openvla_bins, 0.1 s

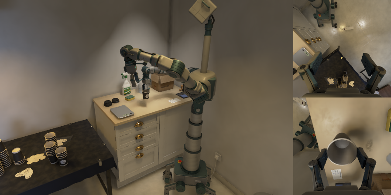R -8 -66 2012, 0 91 42, -55 -35 76, 74. L -69 -91 1317, 24 89 38, -14 42 -90, 96. Base. Camera 959, 0 -91 -42

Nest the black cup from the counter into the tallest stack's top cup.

128 128 129 127 128 128 194 129 127 129 128 128 128 255 134 134 127
